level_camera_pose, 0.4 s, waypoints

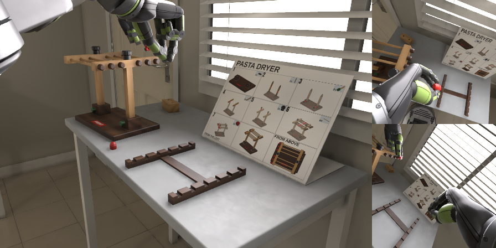R -43 70 616, 24 91 34, 51 -42 75, 0, tips 15 46 123, 23 51 126, 5 49 124, -10 43 56, -22 42 51. L -118 73 957, 36 70 -61, -29 -54 -79, 12, tips 14 -33 124, 24 -61 125, 5 -60 125, -10 -43 56, -22 -42 51. Base. Camera 401, 0 33 95, 100 0 0
R489517404524591534551458575000t500500500i500500500m500500500r500500500l500500500 L471518489536570439471446421012t500500500i500500500m500500500r500500500l500500500 B500500500

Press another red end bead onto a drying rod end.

R489517403524591534551458575000t502515493i498490496m501493496 L470518488536571439471446421000t501484495i498509497m501509496 B514513500
